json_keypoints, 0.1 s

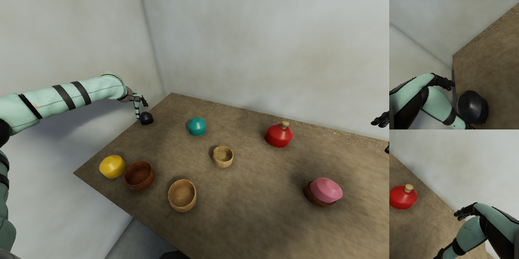R 478 -354 200, 0 1 -100, 93 -38 0, 81, tips 13 -10 103, 18 89 104, 3 89 105. L 642 391 71, 0 0 -100, -99 -12 0, 81, tips 13 10 103, 20 -89 104, 5 -89 106. Base. Head 12 32. Camera 192 19 435, 69 18 -70, 20 -98 -4
{"right": {"points": [477.5, -355.0, 320.4, 431.0, -335.3, 200.5, 524.2, -373.2, 200.3], "thumb": [12.6, -10.3, 103.3], "index": [17.8, 89.0, 104.3], "middle": [3.4, 89.5, 105.3]}, "left": {"points": [641.6, 390.7, 191.0, 591.8, 384.9, 70.9, 691.7, 396.5, 71.1], "thumb": [12.9, 10.3, 103.3], "index": [20.1, -88.7, 104.5], "middle": [5.0, -89.4, 105.6]}, "base": [0.0, 0.0, 0.000], "head": [0.211, 0.563]}

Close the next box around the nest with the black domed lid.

{"right": {"points": [477.6, -354.8, 320.5, 431.0, -335.1, 200.7, 524.2, -373.0, 200.4], "thumb": [12.6, -10.2, 103.3]}, "left": {"points": [643.1, 388.9, 185.4, 593.9, 383.1, 65.3, 692.5, 394.6, 65.4], "thumb": [12.9, 5.3, 104.3], "index": [20.1, -83.7, 105.4], "middle": [5.0, -84.4, 105.6]}, "head": [0.212, 0.564]}
